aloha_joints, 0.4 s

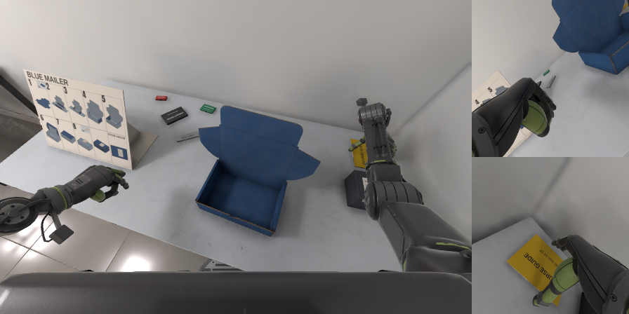R joints 42 25 -3 51 -16 -88 78, 539 -535 829, -2 -1 -100, -4 -100 1, 96, tips 15 -19 119, 21 111 122, 4 113 122, -13 113 118, -28 111 98. L joints 91 108 -126 127 -71 8 134, 333 337 917, 30 -18 -94, -80 49 -34, 0, tips 21 -44 80, 17 -48 124, 6 -44 75, -10 -40 67, -22 -39 60. Torso joints 460. Base. Head 0 55. Camera 94 1 1418, 57 0 -82, 0 -100 0
[1.586, 1.886, -2.197, 2.218, -1.235, 0.139, 2.341, 0.00, 0.021, -0.044, 0.080, 0.017, -0.048, 0.124, 0.006, -0.044, 0.075, -0.010, -0.040, 0.067, -0.022, -0.039, 0.060, 0.731, 0.442, -0.050, 0.892, -0.280, -1.532, 1.354, 1.00, 0.015, -0.019, 0.119, 0.021, 0.111, 0.122, 0.004, 0.113, 0.122, -0.013, 0.113, 0.118, -0.028, 0.111, 0.098, 0.460, 0.000, 0.000, 0.000, 0.000, 0.961]

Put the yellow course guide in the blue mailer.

[1.587, 1.888, -2.197, 2.219, -1.235, 0.140, 2.340, 0.00, 0.021, -0.044, 0.081, 0.017, -0.048, 0.124, 0.006, -0.044, 0.075, -0.010, -0.040, 0.067, -0.022, -0.039, 0.060, 0.847, 0.409, -0.047, 0.676, -0.348, -1.546, 1.523, 1.00, 0.015, -0.019, 0.119, 0.021, 0.114, 0.120, 0.004, 0.113, 0.122, -0.013, 0.113, 0.118, -0.028, 0.111, 0.097, 0.460, 0.000, 0.000, 0.000, 0.001, 0.961]
